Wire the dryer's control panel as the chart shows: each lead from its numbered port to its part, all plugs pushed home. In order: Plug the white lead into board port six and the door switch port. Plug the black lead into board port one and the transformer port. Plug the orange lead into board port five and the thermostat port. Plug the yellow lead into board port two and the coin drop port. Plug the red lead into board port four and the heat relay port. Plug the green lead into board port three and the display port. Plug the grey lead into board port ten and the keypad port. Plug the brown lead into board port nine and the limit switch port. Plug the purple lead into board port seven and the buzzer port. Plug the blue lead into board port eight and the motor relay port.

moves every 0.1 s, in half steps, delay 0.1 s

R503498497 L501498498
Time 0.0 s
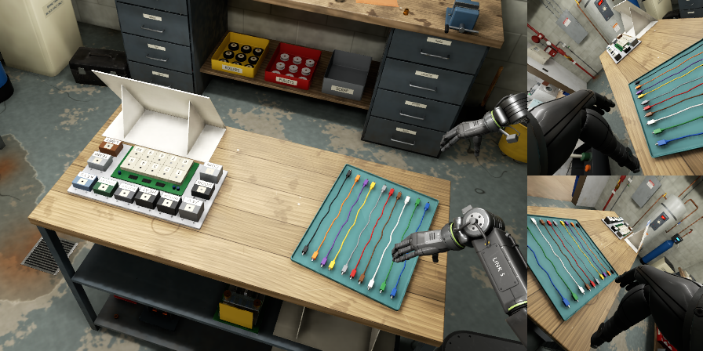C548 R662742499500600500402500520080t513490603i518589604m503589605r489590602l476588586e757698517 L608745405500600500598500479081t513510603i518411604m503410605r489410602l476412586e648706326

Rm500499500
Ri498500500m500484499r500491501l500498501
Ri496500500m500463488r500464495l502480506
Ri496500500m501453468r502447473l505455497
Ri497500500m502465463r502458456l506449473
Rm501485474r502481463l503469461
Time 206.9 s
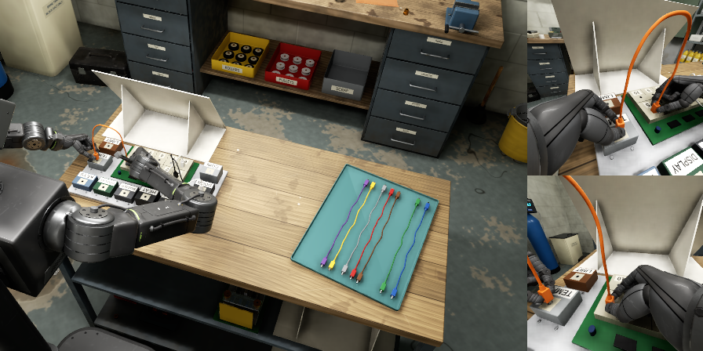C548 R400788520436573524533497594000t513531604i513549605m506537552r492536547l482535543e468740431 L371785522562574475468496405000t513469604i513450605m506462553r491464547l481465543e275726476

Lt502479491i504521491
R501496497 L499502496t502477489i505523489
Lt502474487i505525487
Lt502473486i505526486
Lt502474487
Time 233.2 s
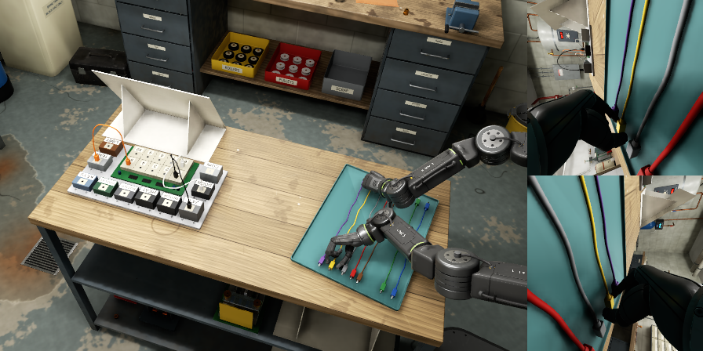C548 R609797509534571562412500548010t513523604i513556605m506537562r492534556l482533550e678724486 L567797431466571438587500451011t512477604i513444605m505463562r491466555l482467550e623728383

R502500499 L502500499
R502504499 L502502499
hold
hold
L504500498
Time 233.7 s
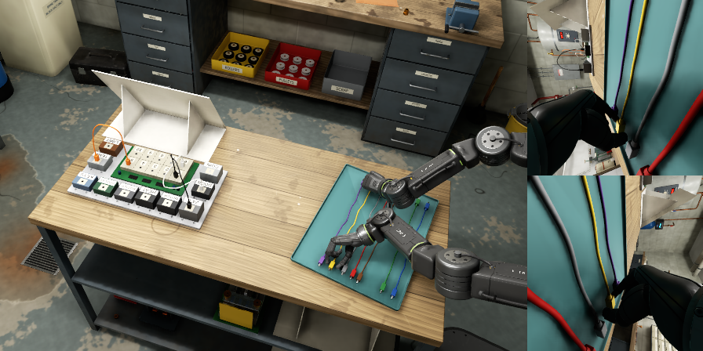C548 R609797509534571562412500548010t513523604i513556605m506537562r492534556l482533550e677724486 L567797431466571438587500451011t512477604i513444605m505463562r491466555l482467550e623728383

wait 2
L502498499
Rt500501500i500499500 Lt500499500i500501500
Rt500504500i500496500 Lt500495500i500504500
hold
Rt500504500i501496500 Lt500496500i500504500
Rt500503500i501495500 Lt500496500i500504500
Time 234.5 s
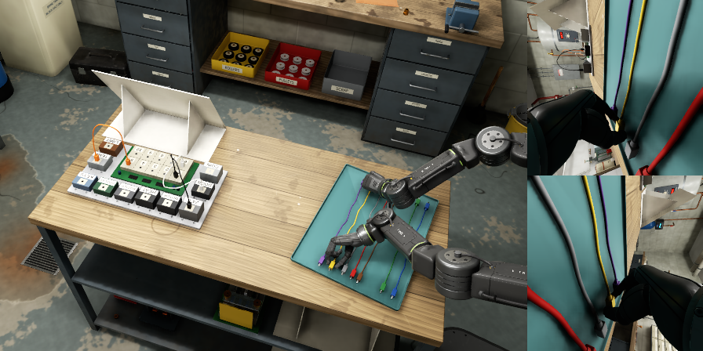C548 R609797509534571562412500548006t513526604i513552605m506537562r492534556l482533550e677725486 L567797431466571438587500451005t513473604i513447605m505463562r491466555l482467550e623728383

Rt500503500 Lt500496500i500504500
Rt500503500i500495500 Lt500499500i500502500
Rt500503499i500496498 Lt501495498i501506498m500500499l500500499
Rt501508497i502491496m500500498r500500498l500500498 Lt501490496i502511496m500500497r500500498l500500498
Rm500500497l501500498 Lt502486494i503514494
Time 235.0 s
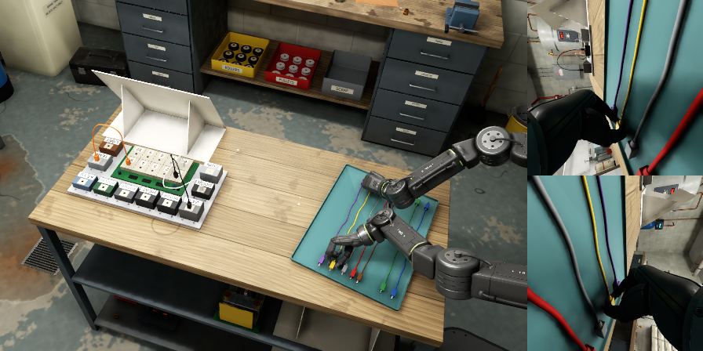C548 R609797509534571562412500548002t513528604i513549605m506537562r492534556l482533550e677725486 L567797431466571438587500451002t513471604i513450605m505463562r491466555l482467550e623728383

Rt501506498i501495498r500500497l501500498 Lt501486495i502513495m500500497r500500497l501500498
Ri500495499m500500497l501500498 Lt501486495i502513495m500500497l501500498
Rr500500498l500500498 Lr500500498
Rm500500497r500500498l500500498 Lm500500497r500500498l500500498
hold
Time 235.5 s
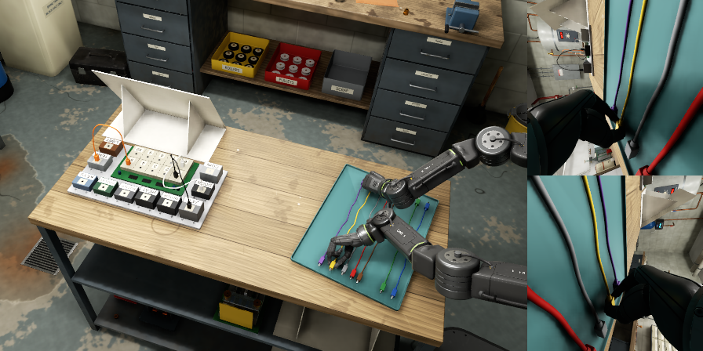C548 R609797509534571562412500548002t513529604i513549605m506537558r492534552l483533547e677725486 L567797431466571438587500451001t512470604i514451605m505463557r492467552l483467547e623728383

Rt500505499m500500497r500500498l500501498 Lm500500498r500500498l500500498
Lt502486496m500500498r500500498
hold
Lm500499498r500499498l500499498
Rr500501499
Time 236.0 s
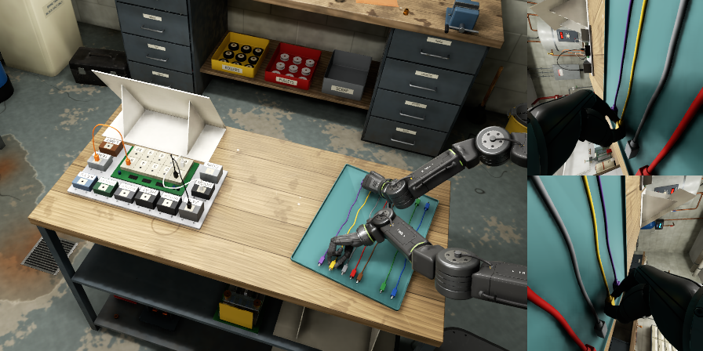C548 R609797509534571562412500548002t513528604i513549605m506537555r492534550l482534545e677725486 L567797431466571438587500451001t512470604i514451605m505463554r492467549l482467545e623728383

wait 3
Lt503486495r500499500l500499500
hold
L501498497
hold
Lr500499499
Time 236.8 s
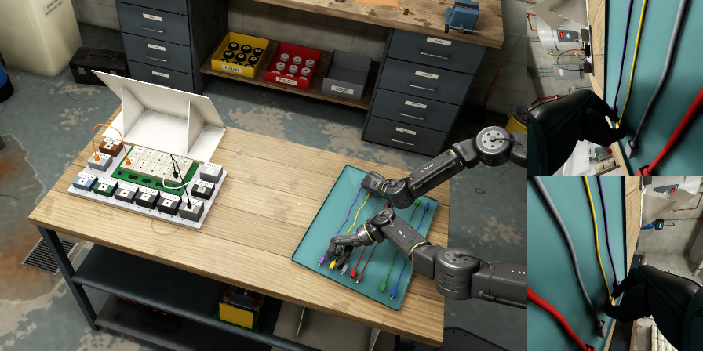C548 R609797509534571562412500548002t513528604i513549605m506537555r492535549l482534545e677725486 L567797431466571438587500451001t513470604i514451605m505462553r492465548l482465543e623728383

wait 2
R504492498498500501500 L504494498503500501500
R504486498495500503500 L504486498506500499500
R501472497488500507500 L504474500512500493500
R500460496481500511500 L504460500519500489500
R500448496472500515500 L507448501528500485500
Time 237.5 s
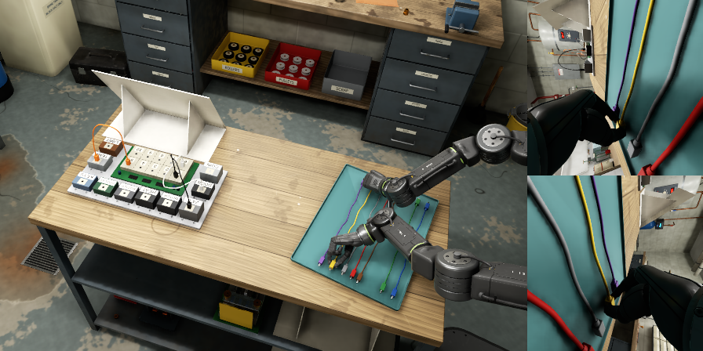C548 R609796508533573560412500548002t513528604i513549605m506537555r492535549l482534545e678723488 L567796431466573440587500451001t513470604i514451605m505462553r492464547l482465543e622727381

R501442493465500519500 L510442501535500481500
R500444491460500522500t501506498i501494498r499501499 L512444500540500478500
R499448489458500523500t501508497i501492497l500501499 L512448500542498477500
R499454489456500524500t501509497i501491497m500501499e542472548 L511454499542498477500e481476435
R499458489456500524500t501511496i502490496m500501498r500501499 L510458497541500475500e484480436
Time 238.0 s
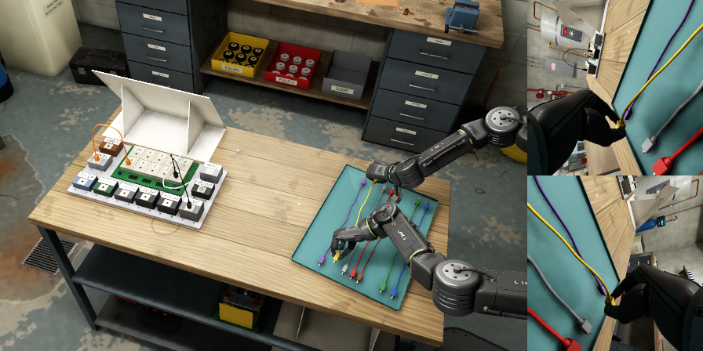C548 R608787507523588542412500547002t513529604i513549605m506537555r491535549l482534544e685716499 L569787432476588459587501451001t513470604i514451605m505462553r492464547l482465543e616720369

R500462488456500524500t501512496i502488496r500501499l500500499 L510460497544500476500e488484436
R500462488456500524500t501513496i502487495 L512464498544500476500
R501464488455500522500t502513496 L512464498544500476500
R499464489455500522500r500500499 L514464497544500476500
R499464489456500524500 L514464497543500474500
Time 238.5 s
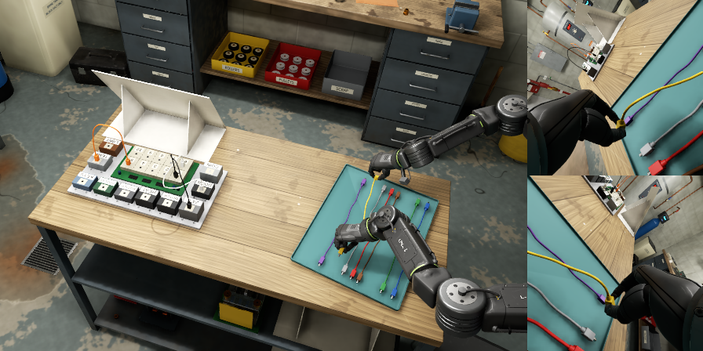C548 R607779504508599514412500547001t512529604i513549605m506538553r491536547l482535543e694712507 L571779433491599486588501452001t513470604i514451605m505462553r492464547l482465543e613717355

R500464491456500524500 L513464495542500477500
R500462488456500524500t501512496i502488496 L514462497542500477500
R500458487456500524500t501510496i502490496 L515458499542500477500
R498452483456502524500t501512496i502488495 L521452500544500476500
R495442478458500523500t502513496i502487495 L524446503544500476500
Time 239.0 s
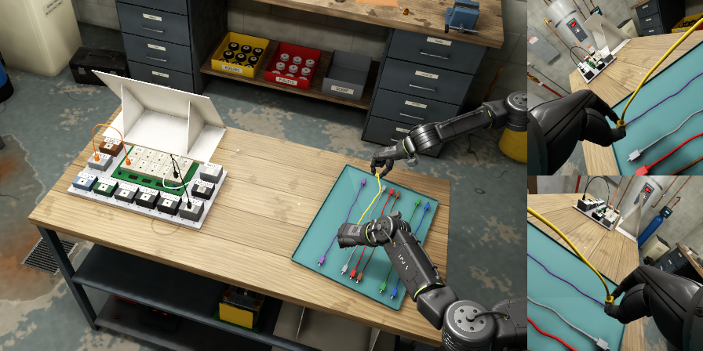C548 R606772500492598484412501547001t513529604i513549605m506538553r491536547l482535543e703713512 L574772433507599515588501452001t513470604i514451605m505462553r492464547l482465543e614718343

R493428470460500522500 L530434504542500477500e506492456
R490418465462500523500e517488511 L533422507540500478500e506486460
R489410458465500519500t502513495e511482508 L539410509535500481500t503486494
R489406458468500517500e505480504 L544404510532500483500
R487404455472500515500t501511496i502489496e498482501 L545402512528500485500
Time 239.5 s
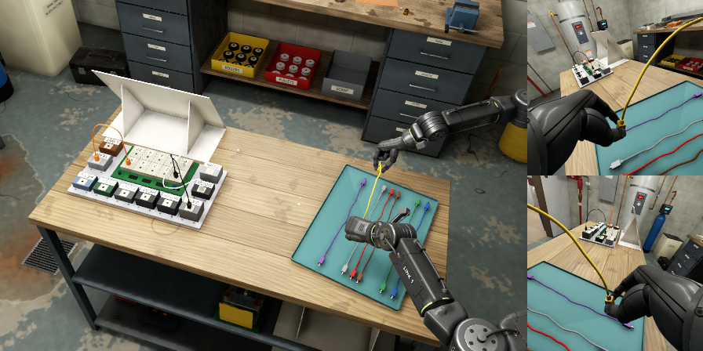C548 R604758494478588459412500548001t513529604i513549605m506538553r491536547l482535543e708712515 L580759435522588542588501452001t513470604i514451605m505462553r492464547l482465543e615716334

R485404456475500513500t501506499i501493498e496480500 L543404513526500486500
R487414459479500511500t501504499i501495498r500500501 L538416511522502486500
R488428466482500510500m500499501l500500501 L532428508517502489500
R493446474486500508500t501506498i501494498 L524444507514502492500
R495462482489500506500i501495498 L518462504509500495500
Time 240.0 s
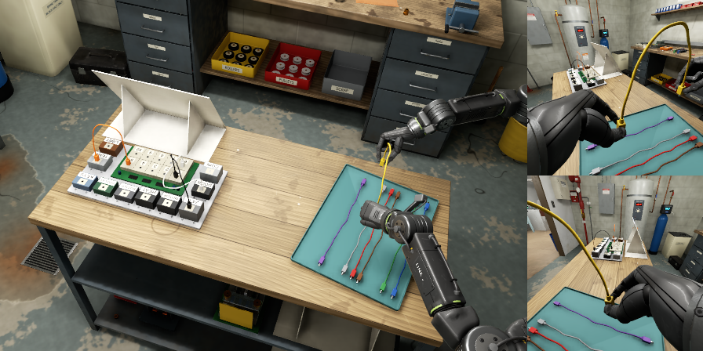C548 R600741486470578445412500548002t513528604i513549605m506538553r491536548l482535543e708708515 L588741438530578556588501452001t514470604i514451605m505462553r492464547l482465543e616713330

L513478502505500497500
R501490493m500500501
Rt500505499r500499501
hold
hold
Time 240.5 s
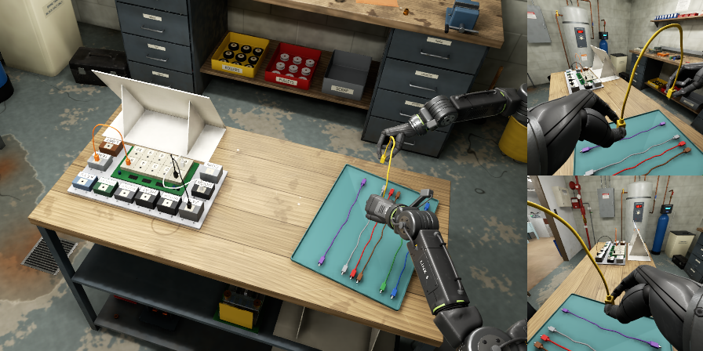C548 R599736483468575441412500548002t513529604i514550605m506537554r491536548l481535544e708707515 L590736439531575559588500452001t514470604i514451605m505462553r492464547l482465543e616712329

hold
hold
hold
B498505497
B496513492
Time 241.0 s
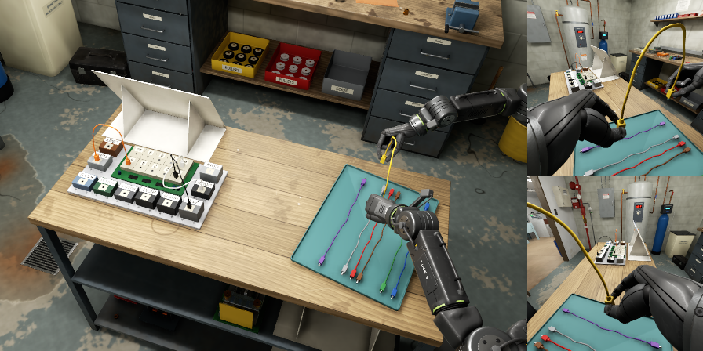C548 R599736483468575441412500548002t513529604i514549605m506537555r492535549l481535544e708707515 L590736439531575558588500452001t514470604i514451605m505462553r492464547l482465543e616712329

L502498495t501487496 B493522485
B490531480
B487540475
B486547470
B484553466
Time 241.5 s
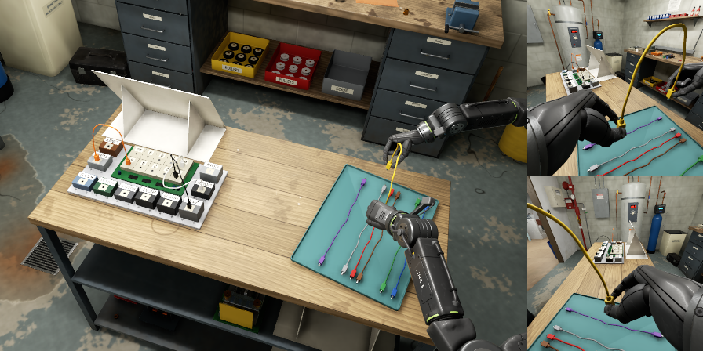C548 R603736476464574444416500554002t513529604i514549605m506537555r492535549l481535544e712707502 L590736433536575556584500446001t514470604i514451605m505462553r492464547l482465543e610712322

B482558463
Rt501506498i500495499 B481562460
B481564459
B481565458
B481565458
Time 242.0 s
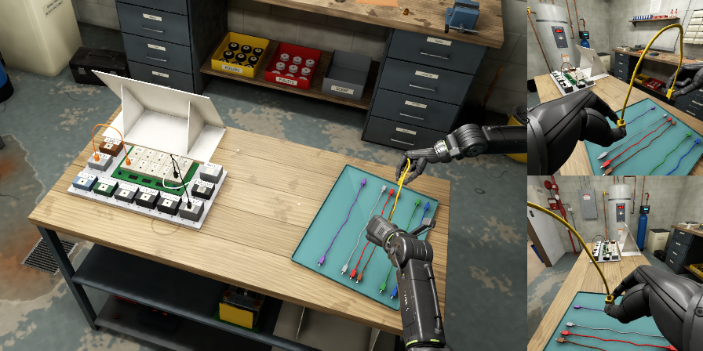C548 R609736460456574450425500566001t513529604i513550605m506537555r492535549l481535544e721707471 L590736419543575550575500434001t514470604i514451605m505462553r492464547l482465543e593712307

B482563460
B482560462
B483555465
B485549468
B487542473
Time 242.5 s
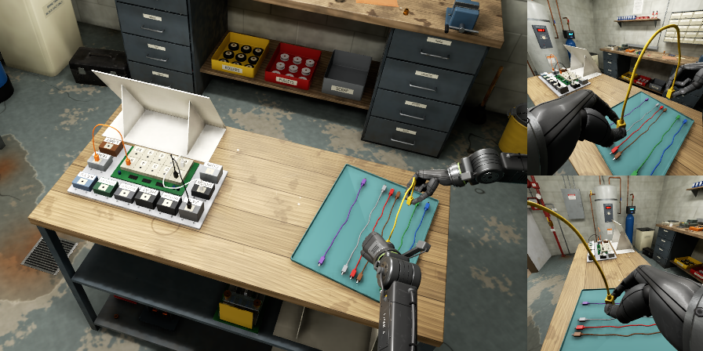C548 R611736443450575457435500576001t513529604i513550605m506537555r492535549l481535544e724707437 L587736405550575544565500424001t514470604i514451605m505462553r492464547l482465543e574712295

R505500504 B489535478
B492526483
B495517489
B497508495
B500505496
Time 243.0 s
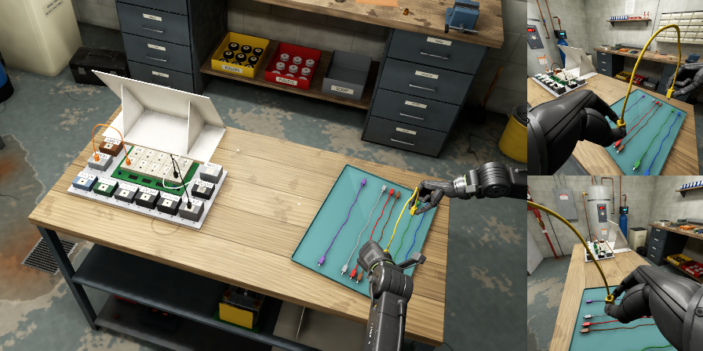C548 R612736436447575460440500580001t513529604i513550605m506537555r492535549l481535544e724707420 L585736400553575540560500420001t514470604i514451605m505462553r492464547l482465543e563712290

B502509490
B503516482
B504524474
B505532466
B507539459
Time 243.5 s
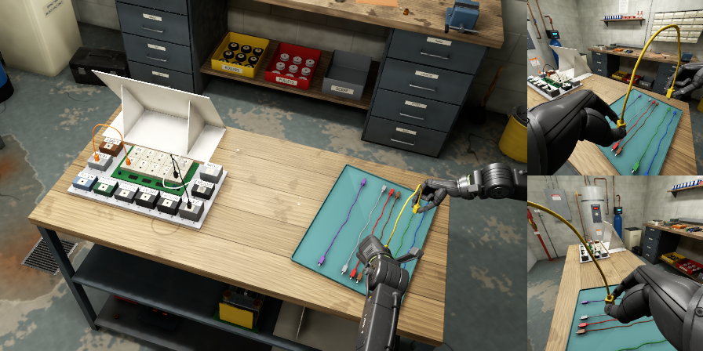C548 R614736438444574463446500584001t513529604i513550605m506537555r492535549l481535544e724707415 L585736403555575536554500416001t514470604i514451605m505462553r492464547l482465543e556712293

B509545452
B510550446
B511554441
B512558437
B513562433
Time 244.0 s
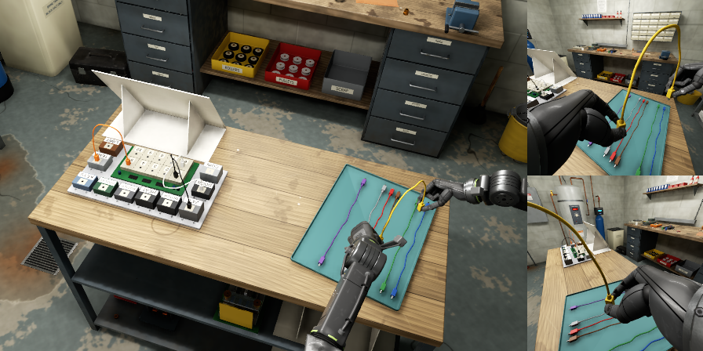C548 R618736439438574475463500593001t513529604i513550605m506537555r492535549l481535544e722707396 L583736412562575525537500407001t514470604i514451605m505462553r492464547l482465543e534712308

B513564431
Lt500486495 B513565429
B514566429
B514566429
B514564430
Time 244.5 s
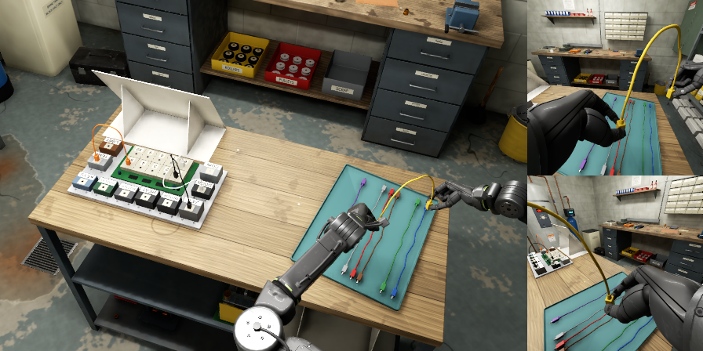C548 R624736440434575493489500599001t513529604i513550605m506537555r492535549l481535544e713707372 L583736423566575507511500401001t513470604i514451605m505462553r492464547l482465543e509712336

B513562433
B512559437
B511555441
B510550445
Rt500504499i501493498 B509545451
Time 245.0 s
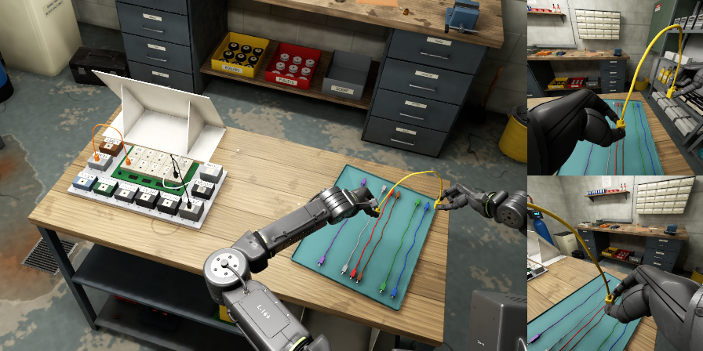C548 R630736441434575509514500599001t513529604i513550605m506537555r492535549l481535544e700707352 L585736434566575491486500401001t513470604i514451605m505462553r492464547l482465543e493712368

B507539458
B505533466
B504525473
B503518481
B502510489
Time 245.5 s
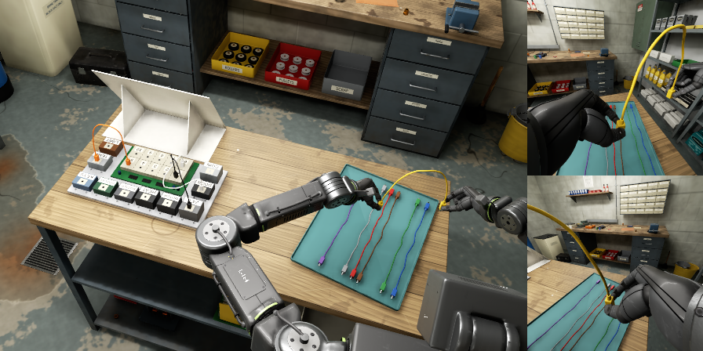C548 R633736440436575518527500596002t513529604i513549605m506537555r492535549l481535544e689707341 L588736439564575482473500404001t513470604i514451605m505462553r492464547l482465543e487712388

Lt503487495 B501504496
B500504500
B501509500
B502516500
B502522500
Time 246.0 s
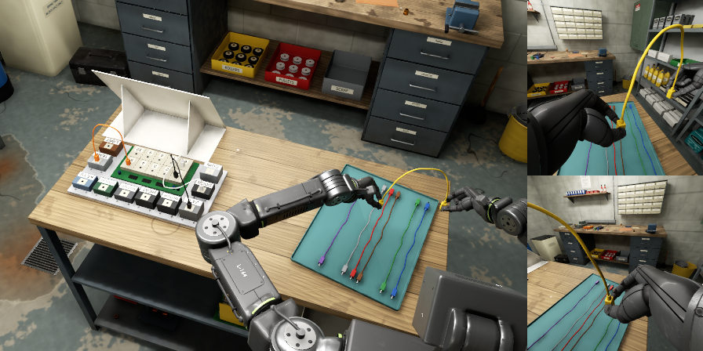C548 R633736440436574519528500596002t513529604i513549605m506537555r492535549l481535544e686707341 L587736440564575482472500404001t514470604i514451605m505462553r492464547l482465543e485712392

B502527500
B503532500
B504538500
Rt501506498i501495498 B505542499
B505546499
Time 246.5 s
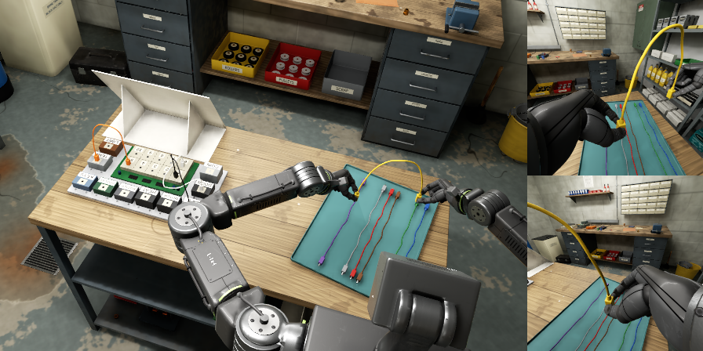C548 R616736447436574519528500596002t513529604i513549605m506537555r492535549l481535544e671707347 L571736447564575482472500404001t514470604i514451605m505462553r492464547l482465543e470712398

B505551500
B505555500
B506558499
B506561499
B507564499
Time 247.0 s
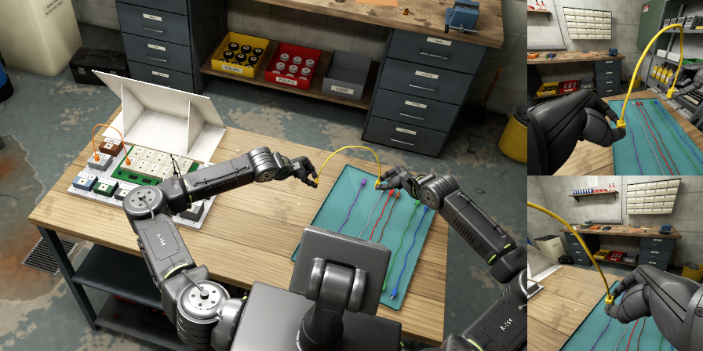C548 R588736458436575519529500596001t513529604i513550605m506537555r492535549l481535544e645707357 L543736458564575481471500404001t514470604i514451605m505462553r492464547l482465543e444712409

B507566499
B507567500
B507568500
B507569499
B507570499
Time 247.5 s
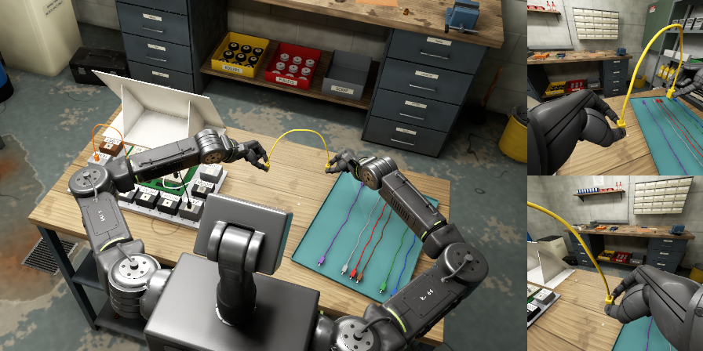C548 R555736472436575519529500596001t513529604i513550605m506537555r492535549l481535544e612707371 L509736472564575481471500404001t514470604i514451605m505462553r492464547l482465543e410712423

B507569499
B507568499
B507566500
B506565500
B506563499
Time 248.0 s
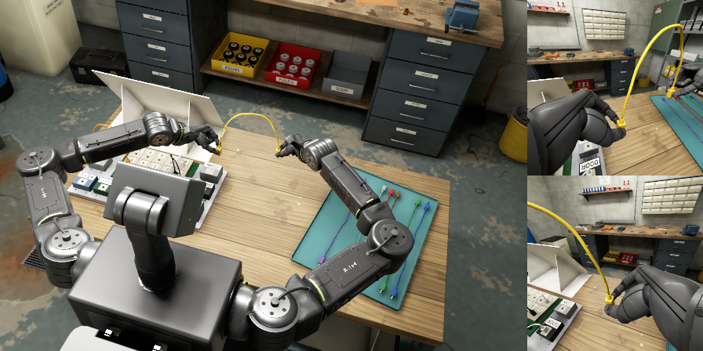C548 R520736486436575519529500596001t513529604i513550605m506537555r492535549l481535544e577707385 L475736487564575481471500404001t514470604i514451605m505462553r492464547l482465543e376712438

B506560499
B506556500
B505552500
B505549499
B505545499
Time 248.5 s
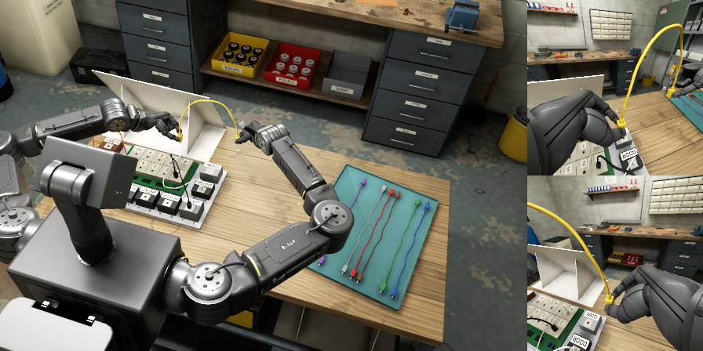C548 R491736498436575519529501596001t513529604i513550605m506537555r492535549l481535544e547707397 L446736499564575481471500404001t514470604i514451605m505462553r492464547l482465543e346712450

B504540500
B503534500
B503529500
B503524500
B502519499
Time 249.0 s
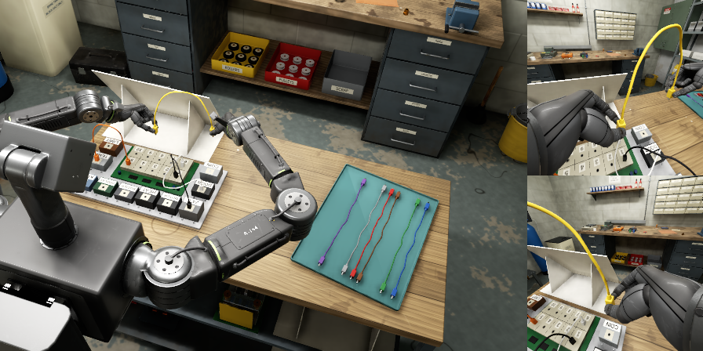C548 R473736506436575519529500596001t513529604i513550605m506537555r492535549l481535544e528707405 L428736506564575481471500404001t514470604i514451605m505462553r492464547l482465543e327712458

B501513499
B501507500
hold
hold
hold
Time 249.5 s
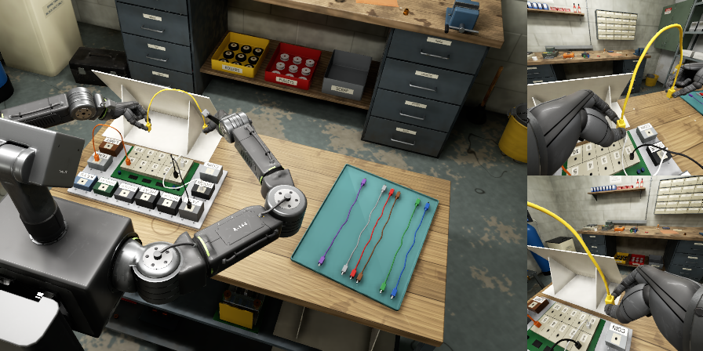C548 R469736508436575519529500596001t513529604i513550605m506537555r492535549l481535544e522707408 L424736508564575481471500404001t514470604i514451605m505462553r492464547l482465543e322712461

hold
hold
Rt501507498i501493498 Lt501485494i502516493
R499502498t501510497i502490497m500500499r500501499 L499502498t503477490i504523489
R501506498i502489497 L501506498t503476489i505524488
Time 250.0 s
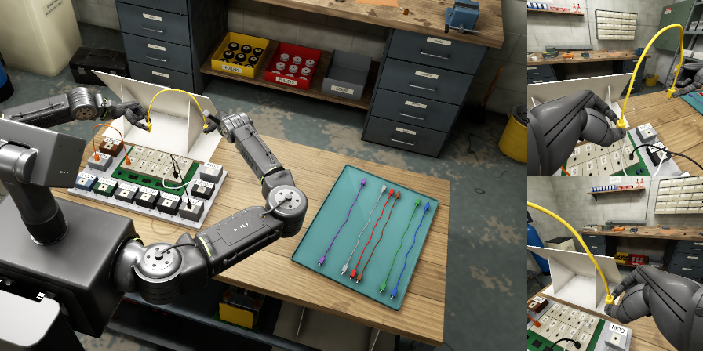C548 R469736508436575519529500596001t513529604i513549605m506537555r492535549l481535544e522707408 L424736508564575481471500404001t514470604i513451605m505462553r492464547l482465543e322712461

R501510498t501510496l500500499 L501510498
R500512500m499501499r500500499 L500512500
R500512500t501511496i501489496 L500514500
R500510500 L500514500
R500510500 L500514500
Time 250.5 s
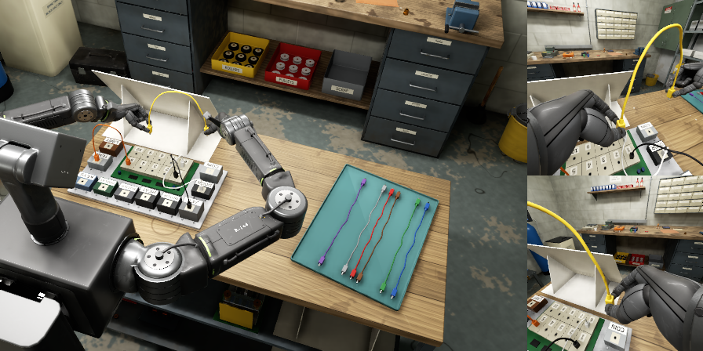C548 R470738508436575519529501596001t513530603i514549605m505538553r492536547l481535543e522708408 L424739508564575481471500404000t514469604i513451605m505462553r492464547l482465543e322713461

R499510498 L502514499
R499512498 L501514498
R501512498 L499514498
R501512498 L499514498
R499512498 L500514500
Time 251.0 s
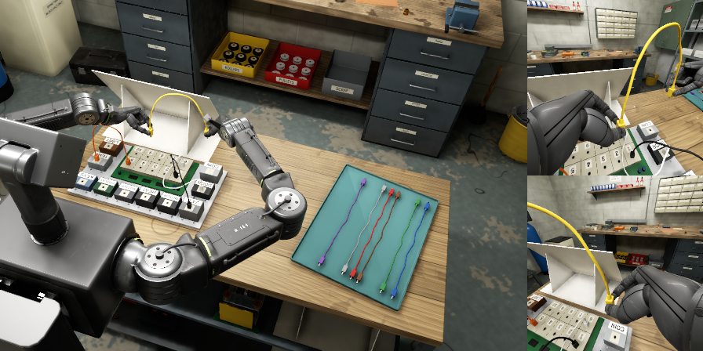C548 R470741508436574519529500596001t513530603i514549605m505538553r492536547l481535543e522709408 L425742509564575481471500404000t514469604i513451605m505462553r492464547l482465543e322714461

R499512498 L500514500
R499512498 L502516499
R500512500 L500516500
R500512500 L499516498
R499512498t502510497 L499514498
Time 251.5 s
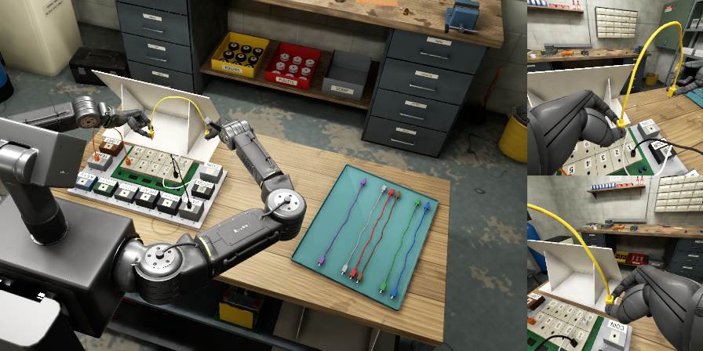C548 R470743508436575519529501596001t513530603i514549605m505538553r492536547l481535543e522711408 L425745509564575481471500404000t514469604i513451605m505462553r492464547l482465543e322716461

R499512498 L500514500
R499512498 L502514499
R499512498 L502514499
R499512498 L502514499
R500512500 L499514498
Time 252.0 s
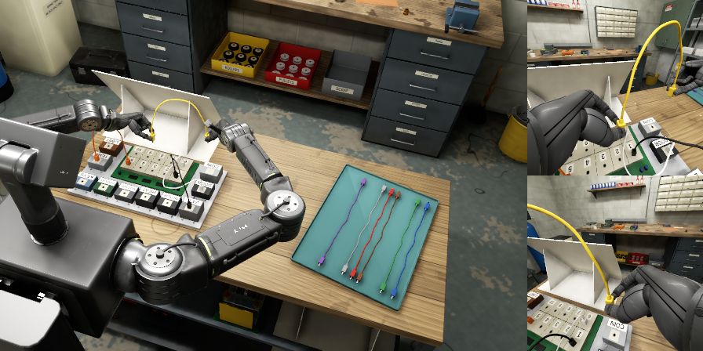C548 R470746509436575519529500596001t513530604i514549605m505538553r492536547l481535543e521712408 L425748509564575481471500404000t514469604i513451605m505462553r492464547l482465543e323717460

R498512501 L499514498t502476489
R498512501 L499514498
R498512499 L502512499
R499512498 L502512499
R499512498 L502514499
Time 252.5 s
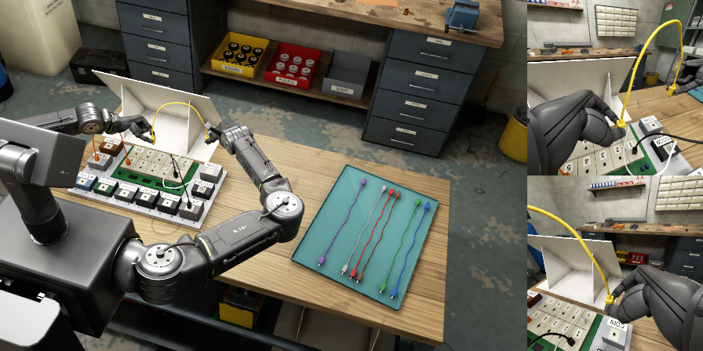C548 R470749509436575519529500596001t513530604i514549605m505538553r492536547l481535543e521713408 L425751510564575481471500404000t513469604i513451605m505462553r492464547l482465543e323719460

R499512498 L499514498
R498512499 L499516498
R498512499 L499516498
R498512501 L500516500
R500512500 L500514500
